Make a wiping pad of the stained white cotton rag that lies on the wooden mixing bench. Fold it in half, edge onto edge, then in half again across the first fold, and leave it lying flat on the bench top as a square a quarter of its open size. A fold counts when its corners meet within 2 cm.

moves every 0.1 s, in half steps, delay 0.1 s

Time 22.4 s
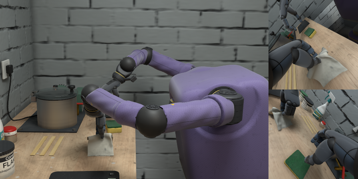C512 R474598607500600500410500457050t516508606i526573607m507573607e519551690 L469608552499600496498496400002t527469606i526451607m507451607e516573478

L500462443484500499500
L502478445486500500500
L502486454490500500500
L502494466492500501500
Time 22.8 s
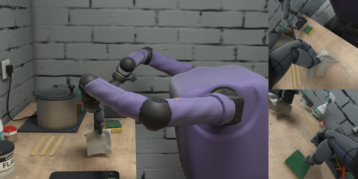C512 R474598607500600500410500457050t516508606i526573607m507573607e519551690 L469601540500599485498485401002t527469606i526451607m507451607e519566475

L502496478
hold
L502496498
hold
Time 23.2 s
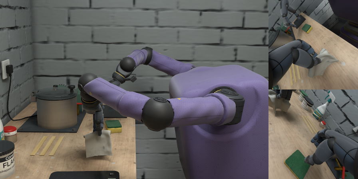C512 R474598607500600500410500457050t516508606i526573607m507573607e519551690 L469600537500599483498483401002t527469606i526451607m507451607e519566474

hold
hold
hold
hold
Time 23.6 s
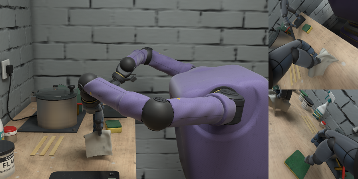C512 R474598607500600500410500457050t516508606i526573607m507573607e519551690 L469600537500599483498483401002t527469606i526451607m507451607e520566474

L504500503498500500500
L504508513496500501500
L503516527492500501500
L502522545490500500500
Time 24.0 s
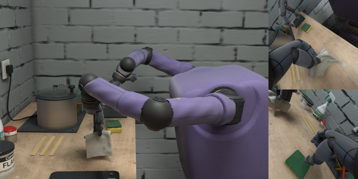C512 R474598607500600500410500457050t516508606i526573607m507573607e519551690 L469602538499598481498481402002t527469606i526451607m507451607e519566474

L501522561490500500500e469496547
L502520567492500501500e471496550
L504516568e473500550
L505520564e476506546
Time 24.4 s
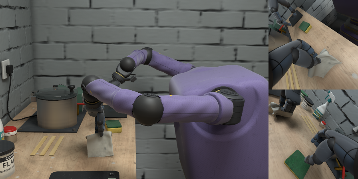C512 R474598607500600500410500457050t516508606i526573607m507573607e519551690 L469607551500597474498474403002t527469606i526451607m507451607e513565483

L503526562
L504534560
L505538554
L505534543
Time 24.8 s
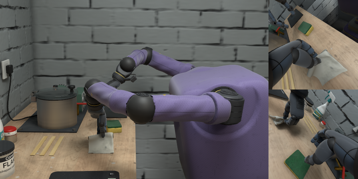C512 R474598607500600500410500457050t516508606i526573607m507573607e519551690 L469614564500597474498474403002t527469606i526451607m507451607e509567492

L502526535
L502518525
L502512514
L503504507
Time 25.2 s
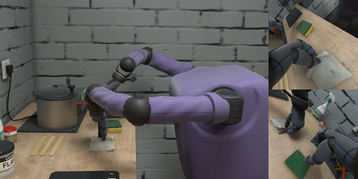C512 R474598607500600500410500457050t516508606i526573607m507573607e519551690 L469619571500597474498474403002t527469606i526451607m507451607e507570498

hold
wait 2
Lt488512500i500487500m500488500
L502496498t486527498i500472498m500481500
L502494500t487537497i500462497m500474500
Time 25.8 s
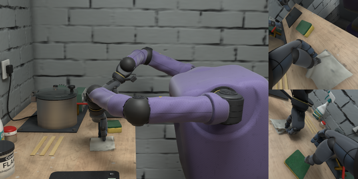C512 R474598607500600500410500457050t516508606i526573607m507573607e519551690 L470620572500597474498474403005t525470606i526450607m507450607e506571499

Lt497524499i500476499m500482500
L504494501502500500500t502511500i500488500m500488500
L502492500t503501501
L501478504508498501500
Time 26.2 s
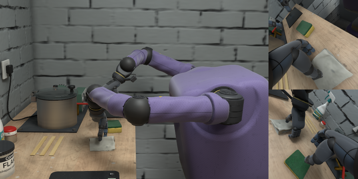C512 R474598607500600500410500457050t516508606i526573607m507573607e519551690 L470619572500597475498475403066t515502605i526420607m507420607e506571499

L503462509512492500500t501499500
L503454507518476501500e508484477
L501456504522460502500
L502470498518450503500
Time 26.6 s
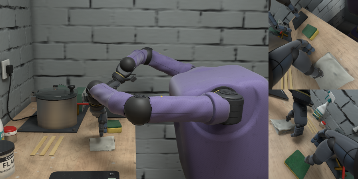C512 R474598607500600499410500457050t516508606i526573607m507573607e519551690 L470613573501599483507483402066t516501606i526419607m507419607e507569496

L503490496508446503500
L503498496504446503500
L504498499504444503500e508476489
L505500497504444503500
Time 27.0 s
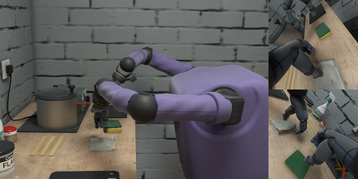C512 R474598607500600500410500457050t516508606i526573607m507573607e519551690 L470610573503600492544492410066t517501606i526419607m507419607e510565489

L505500497504444503500
L503500496504444503500
L503498496504444503500
L504500499502444502500e495484517
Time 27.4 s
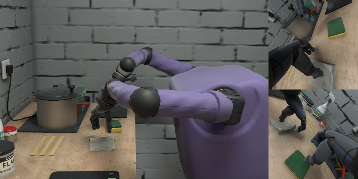C512 R474598607500600500410500457050t516508606i526573607m507573607e519551690 L470610573503600497580496440066t517501606i526419607m507419607e511560488

L504500499502444502500
L504500499501444504500
L505500497501446504500
L505498497499454504500
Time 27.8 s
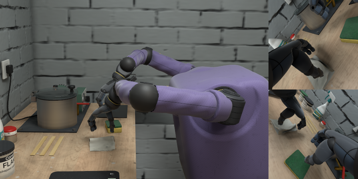C512 R474598607500600500410500457050t516508606i526573607m507573607e519551690 L470611572501600499597498477066t517501606i526419607m507419607e510558494

L504498499500464502500e493488527
L502498498500474502500
L502498498500482502500
hold
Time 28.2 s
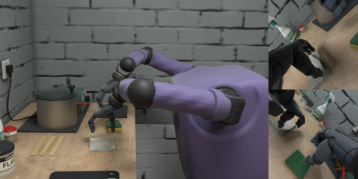C512 R474598607500600499410500457050t516508606i526573607m507573607e519551690 L470611572500600499600500502066t517501606i526419607m507419607e509556498

L502498500500498500500
hold
hold
L501504494500496500500
L500510488500492500500
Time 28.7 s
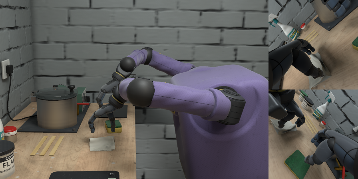C512 R474598607500600500410500457050t516508606i526573607m507573607e519551690 L470611572500600500600500504066t517501606i526419607m507419607e509556498

L501514484500492500500
L500516486500492500500
L501518496
L501520506500500500500
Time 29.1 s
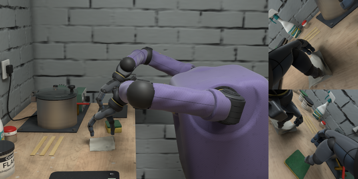C512 R474598607500600500410500457050t516508606i526573607m507573607e519551690 L470614569500600500600500510066t517501606i526419607m507419607e508558497

L502516514500504500500
L503512519
L503508517500504500500
L502506513
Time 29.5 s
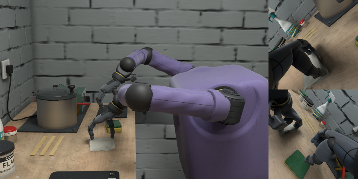C512 R474598607500600500410500457050t516508606i526573607m507573607e519551690 L470618572500600500600500509066t517501606i526419607m507419607e507560500

L503502507
hold
L502496500
hold
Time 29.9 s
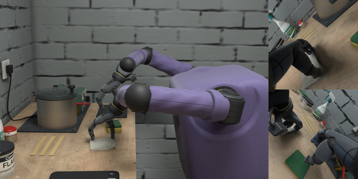C512 R474598607500600500410500457050t516508606i526573607m507573607e519551690 L470619574500600499600500508066t517501606i526419607m507419607e507561501

L502498500
L503504505500502500500
L503512509500504500500
L503514509
L503512505
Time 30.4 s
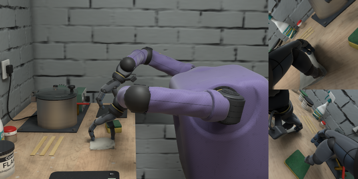C512 R474598607500600500410500457050t516508606i526573607m507573607e519551690 L470621575500600500600500506066t517501606i526419607m507419607e506562502

L504506501
L504506501
hold
hold
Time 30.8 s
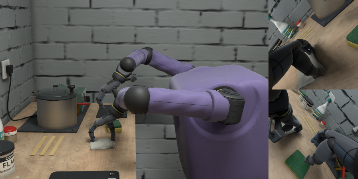C512 R474598607500600500410500457050t516508606i526573607m507573607e519551690 L470622576500600499600501506066t517500606i526419607m507419607e506563503

L502504498
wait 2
L504480499
L503454492500502498500e506474489
L505430470502508500500e517462462
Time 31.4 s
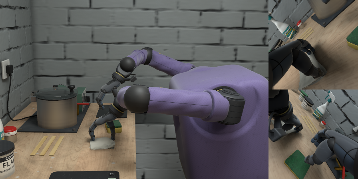C512 R474598607500600500410500457050t516508606i526573607m507573607e519551690 L470620575500600499600500506066t517501606i526419607m507419607e506562503

L509422447500516500500e530458432
L514432423500522500500
L516448409500526500500
L515456401500528498500
